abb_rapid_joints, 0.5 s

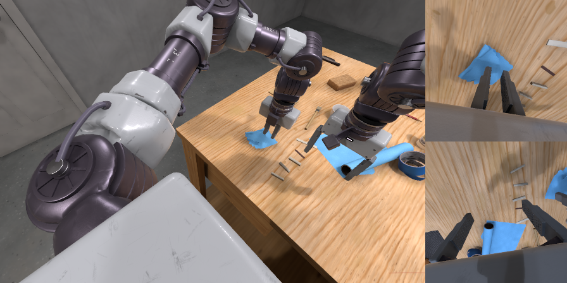R joints 129 -13 -140 88 -30 39 -164, 512 51 127, 0 0 -100, 0 100 0, 104. L joints 103 32 -118 89 -71 10 -26, 546 245 31, -1 3 -100, 14 -99 -3, 20. Torso joints 772. Camera 107 58 556, 41 45 -79, 74 -67 0
T_ROB_R: MoveAbsJ [128.6,-13.2,-140.3,88.4,-30.1,38.6,-164.4], vmax, fine, tool0;
T_ROB_R: g_MoveTo 104.0;
T_ROB_L: MoveAbsJ [102.5,32.1,-117.6,89.4,-71.1,10.0,-25.8], vmax, fine, tool0;
T_ROB_L: g_MoveTo 20.3;
Set_torso [772.0];

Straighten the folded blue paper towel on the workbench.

T_ROB_L: MoveAbsJ [101.5,30.2,-116.6,83.6,-72.3,11.7,-9.7], vmax, fine, tool0;
